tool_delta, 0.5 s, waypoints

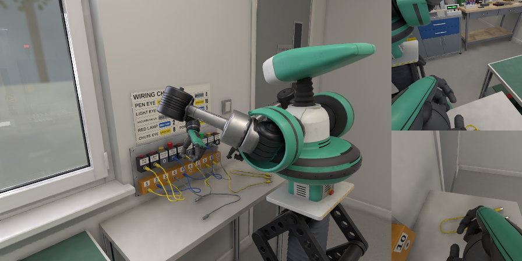R 187 550 1324, -43 85 30, 83 23 51, 10, tips 18 29 106, 17 65 108, 7 44 74, -10 40 66, -21 39 60. L -56 387 929, -45 84 -29, -65 -9 75, 13, tips 18 -27 106, 17 -67 107, 7 -43 74, -10 -40 66, -21 -39 59. Base. Camera 666, -1 27 96, 100 5 0

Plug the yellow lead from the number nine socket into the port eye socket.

R501507497498501501501t500500500i500500500m500500500r500500500l500500500 L500500500500500500499t500500500i500500501m500499499r500500500l499499499
